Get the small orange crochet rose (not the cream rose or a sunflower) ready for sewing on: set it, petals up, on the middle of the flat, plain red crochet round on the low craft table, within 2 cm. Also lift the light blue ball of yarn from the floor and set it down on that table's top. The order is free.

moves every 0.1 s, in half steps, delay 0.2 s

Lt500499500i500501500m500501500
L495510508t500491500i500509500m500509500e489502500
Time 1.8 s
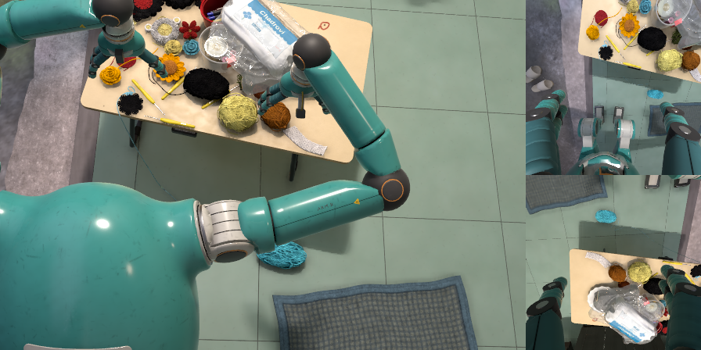C569 R551808399500600500400500502126t500425646i512574647m488574647e591779344 L461796411500600500600500498126t500575645i512426647m488426647e393770409

L486524520500502500500t500488500i500512500m500512500e476498499
L479540534500506500500t500489500i500511500m500511500e464492497
L474552542500508500500t500491500i500511500m500511500e457492495
L468562551500508500500t500493500i500511500m500511500e452492493
L466568556500508500500t500494500i500511500m500511500e454496492
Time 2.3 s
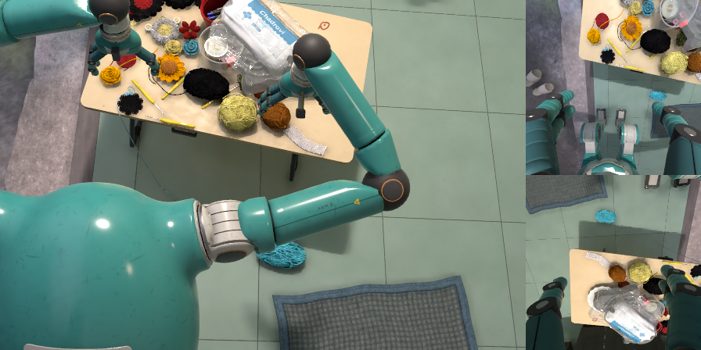C569 R552808399500600500400500502126t500425646i512574647m488574647e591779344 L456804418500600500600500495105t500562646i512440647m488440647e386769409

L465572559500508500500t500494500i500511500m500511500e462514496
L463574559500508500500t500494500i500504500m500504500e470532499
L463572559502508499500t500493500i500504500m500504500
L463572559502508499500t500497500i500500499m500500499
L463572559502508499500t500496500i500507500m500507500
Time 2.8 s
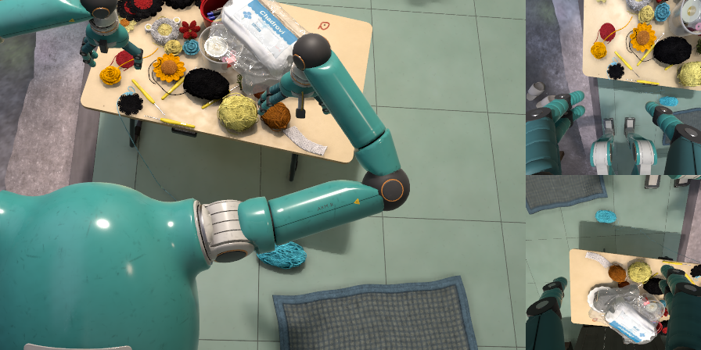C569 R551808400500600500400500502126t500425646i512574647m488574647e591779344 L447823434500600500599500487083t500552646i512452647m488452647e377774408

L466572561500508500500t500499500i500501500m500501500
L465574559500508500500i500502500m500502500
L467576554502510499500t500488500i500508500m500508500
L472574545502508499500t500497500i500499500m500499500
L480572536502506499500
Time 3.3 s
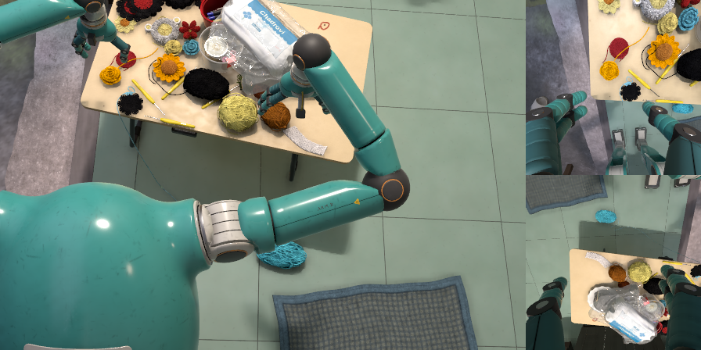C569 R551808400500600500400500502126t500425646i512574647m488574647e591779344 L437843449500600500598500479075t500548646i512456647m488456647e375785408

L487562522502506499500t500504499
L494552511
L498534505500502500500
L498514501500502500500
hold
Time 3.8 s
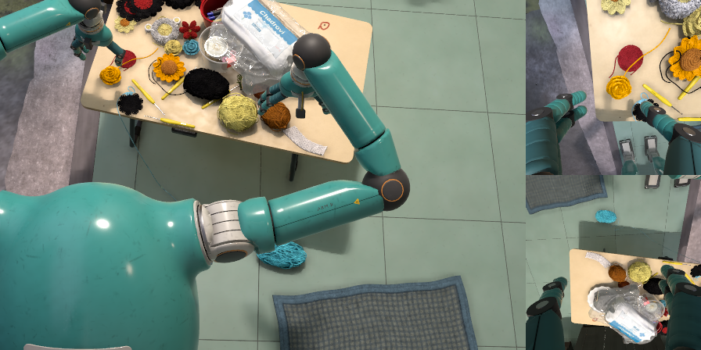C569 R551808400500600500400500502126t500425646i512574647m488574647e591779344 L433859455501600500597499475076t500547645i512454647m488454647e376793408

L500500500
hold
hold
L504510499
L508526499
L510544498
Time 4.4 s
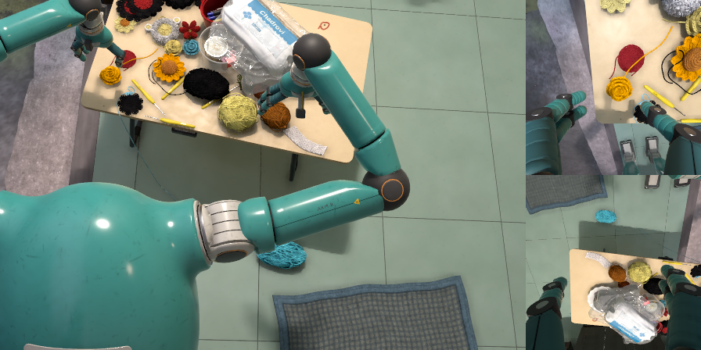C569 R551808399500600500400500502126t500425646i512574647m488574647e591779344 L433859455501600500597499474076t500547645i512454647m488454647e376793408

L513556499
L511558500
L506552500
L502540499
L501530497
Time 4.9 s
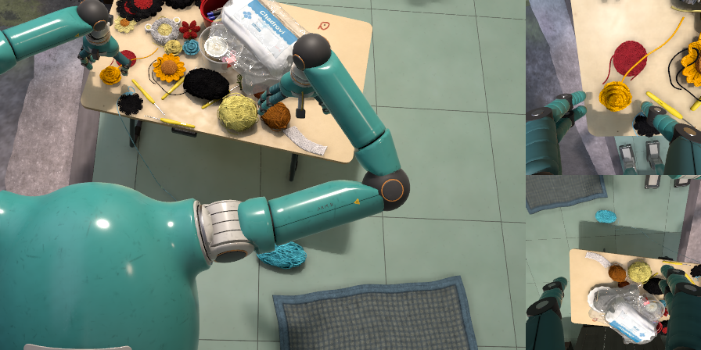C569 R551808400500600500400500502126t500425646i512574647m488574647e591779344 L436872455500600500597499474076t500547645i512454647m488454647e380800407

L502518499
L500508500501500502500
hold
hold
Lt500499500i500501500m500501500
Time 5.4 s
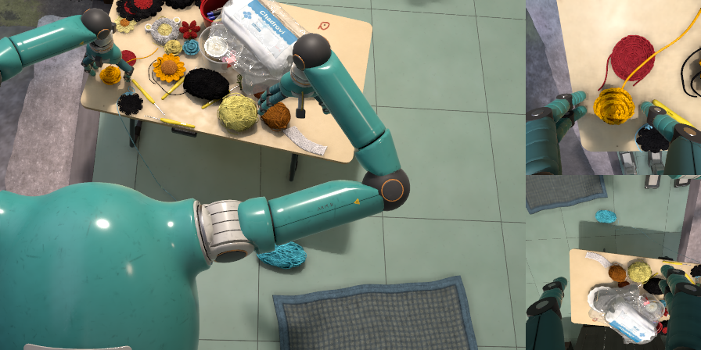C569 R551808400500600500400500502126t500425646i512574647m488574647e591779344 L436878455500600500597500474076t500547645i512454647m488454647e381803407

Lt500490500i500509500m500509500
Lt500487500i500512500m500512500
Lt500488500i500512500m500512500
Lt500488500i500512500m500512500
Lt500499500i500501500m500501500
Lt500495499i500504499m500504499
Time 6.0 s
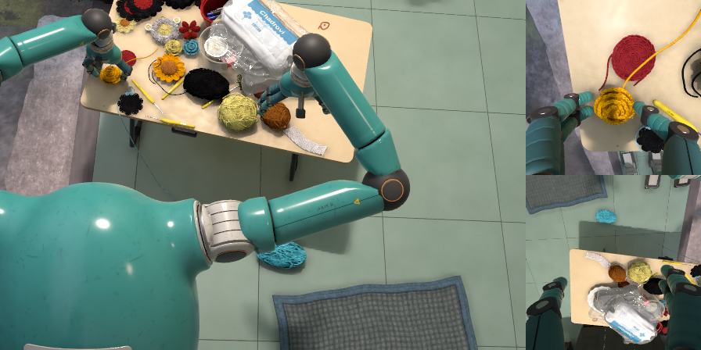C569 R551808399500600500400500502126t500425646i512574647m488574647e591779344 L436878455500600500597500474050t500534645i512467647m488467647e381803407

Lt500496500i500504500m500504500
hold
Lt500496500i500505500m500505500
Li500502500m500502500
Lt500494499i500504499m500505499
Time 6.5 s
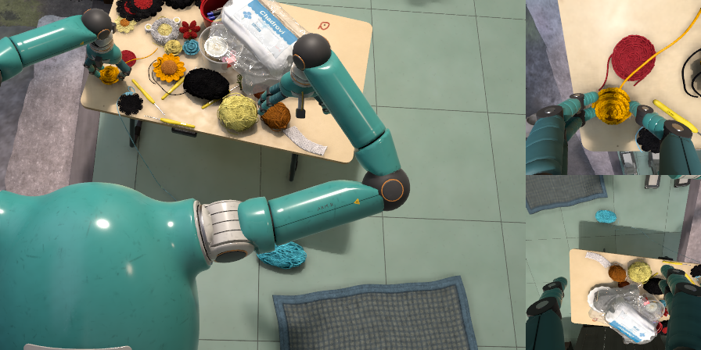C569 R551808399500600500400500502126t500425646i512574647m488574647e591779344 L436878455500600500597500474039t500528645i512473647m488472647e381803407

Lt500491498i500506498m500507498
L503494501500504500500i500506498m500508498
L505482502500510500500
L511476506499516498500t500497499i500503500m500504499
L518478512499520498500t500499500i500501501m500502500
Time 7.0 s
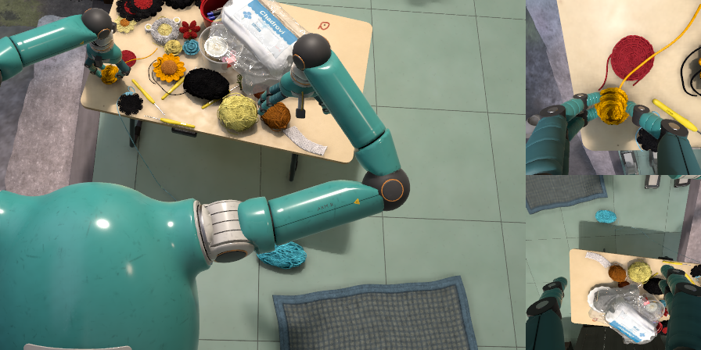C569 R551808400500600500400500502126t500425646i512574647m488574647e591779344 L437876455500600500596500471028t500522644i512477645m488476646e382802407

L517484511500518500500i500500501m500501500
Lt500500501
Lm500501500
hold
Lt500499500
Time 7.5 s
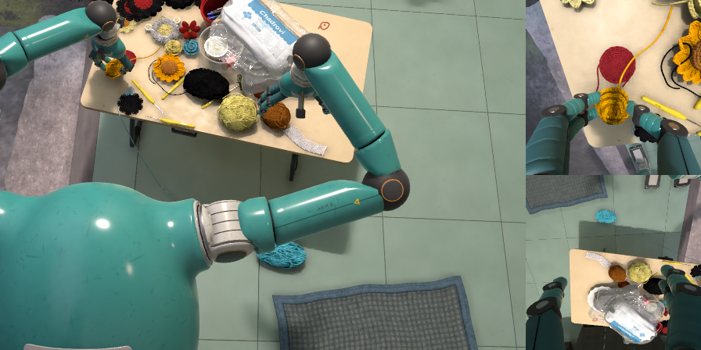C569 R551808400500600500400500502126t500425646i512574647m488574647e591779344 L440873457500600500592500460031t500524645i512477646m488476646e385800408

L507500506500508500500
L518500514500518500500i500500501
L527502520500526500500m500501500
L530502521502532499500
L523502525502532499500i500501499
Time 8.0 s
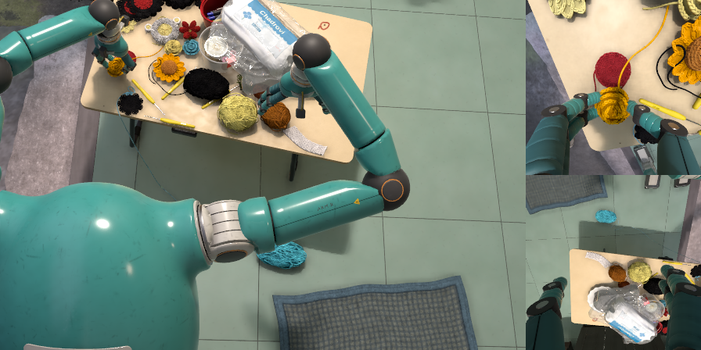C569 R551808400500600500400500502126t500425646i512574647m488574647e591779344 L443873459500600500586500450032t500525646i512476647m488475646e390800409

L513504529500530500500i500501499m500502500
L505508528500524500500
L499510526500516500500
L496510519502508499500
L496510512502504499500
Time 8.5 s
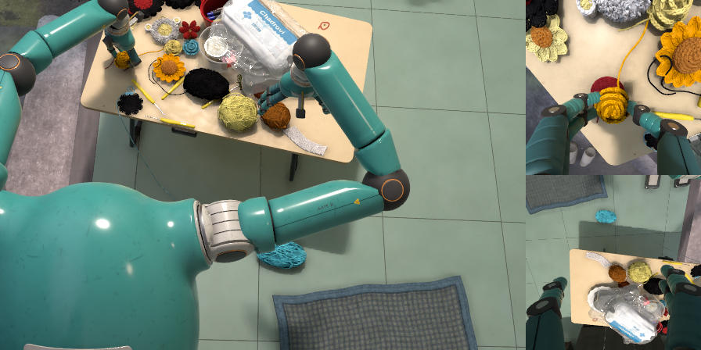C569 R551808399500600500400500502126t500425646i512574647m488574647e591779344 L446874466501600499572499430032t500525646i512476647m488475647e401801408

L495508508
L500504504
hold
hold
hold
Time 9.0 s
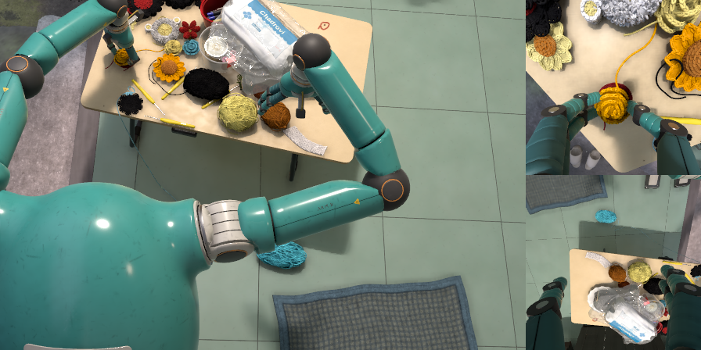C569 R551808400500600500400500502126t500425646i512574647m488574647e591779344 L445876468501600500570499429032t500525646i512476646m488475647e404802408

hold
Lt500501500i500498500m500499500
Lt500509500i500491500m500492500
Lt500517500i500483500m500485500
Lt500517500i500483500m500484500
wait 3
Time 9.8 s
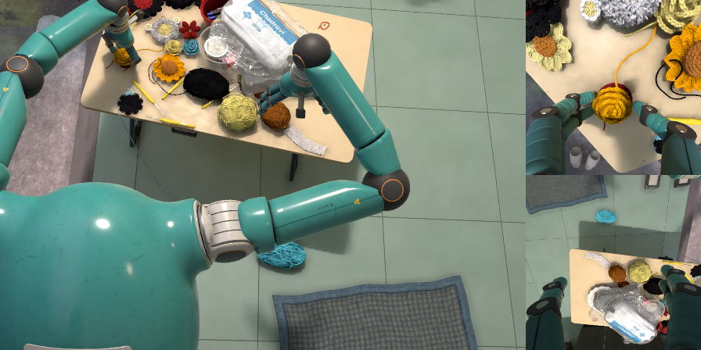C569 R551808400500600500400500502126t500425646i512574647m488574647e591779344 L445876468501600500570500429063t500541646i512461647m488461647e404802408

hold
L500490500
L500474500
L497454499
L496438495
L492428490
